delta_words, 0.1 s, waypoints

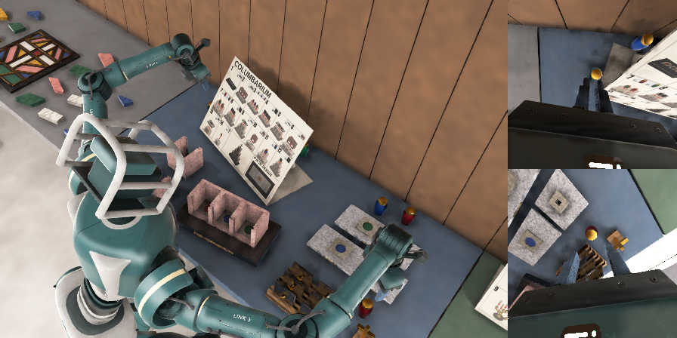R 350 1145 613, 0 100 0, 33 0 -95, 51. L -128 1152 1386, 28 93 24, 64 0 -77, 12. Base. Camera 1308, 3 75 66, 100 -4 0

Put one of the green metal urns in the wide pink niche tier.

R right 1 away 1 L right 5 down 10 away 5 tipaway 3 cw 3 tipright 4 close 4 B500500500
